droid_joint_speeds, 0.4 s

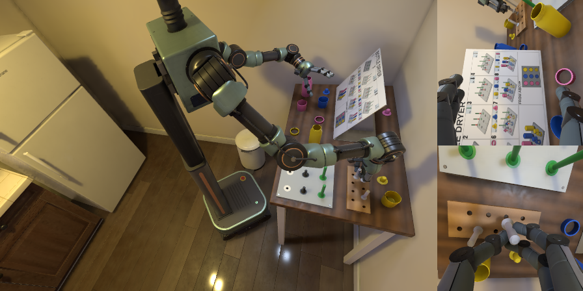R joints 22 34 59 40 -86 -77, 501 -490 117, 3 14 -99, 51 85 14, 0, tips 0 -9 144, 12 11 146, -12 -1 142. L joints 40 -7 37 62 -71 -79, 640 -38 215, 16 -89 -44, -35 36 -86, 126, tips 0 75 145, 12 -74 147, -12 -74 147. Torso joints 941. Base. Camera -36 -754 994, 7 63 -77, 90 -37 -23

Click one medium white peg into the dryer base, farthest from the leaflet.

[-0.60, 0.36, 0.87, 0.45, -0.12, 0.44, 1.00, 0.000, 0.000, 0.000, 0.000, 0.000, 0.000, 0.000, 0.000, 0.000, 0.00, 0.00, 0.00, 0.00, 0.00, 0.00, 0.00, 0.000, 0.000, 0.000, 0.000, 0.000, 0.000, 0.000, 0.000, 0.000, 0.000, 0.000, 0.000, 0.000]
